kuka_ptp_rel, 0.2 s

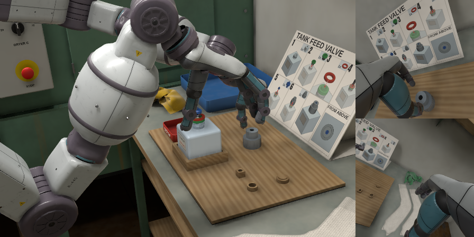R joints 38 -23 -10 128 -27 -111 -7, 601 -33 324, 1 0 -100, 100 0 1, 119, tips 21 -13 152, 30 130 154, 6 130 155. L joints 81 53 -84 89 37 -65 82, 798 382 103, 0 -1 -100, -85 -52 1, 31, tips 21 -23 153, 21 -93 155, 9 -55 93. Torso joints 521. Base. Camera 388 -864 732, 13 89 -43, 98 -18 -7

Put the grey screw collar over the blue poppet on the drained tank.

R: PTP_REL {A1 0.03, A2 -0.01, A3 0.00, A4 -0.08, A5 -0.01, A6 0.03, A7 0.02}
L: PTP_REL {A1 -0.66, A2 -0.38, A3 0.03, A4 -0.75, A5 -0.48, A6 0.64, A7 0.17}
L: GRIP(30.7)
